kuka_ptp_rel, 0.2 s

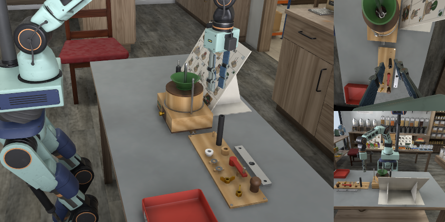R joints 10 46 -25 64 18 74 36, 596 -245 1024, -1 0 -100, 94 35 -1, 34. Torso joints 372. Base. Camera 146 -1240 1521, 24 84 -49, 97 -26 2

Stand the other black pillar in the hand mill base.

PTP_REL {A1 3.68, A2 4.67, A3 0.67, A4 -4.93, A5 0.89, A6 0.15, A7 -1.94}
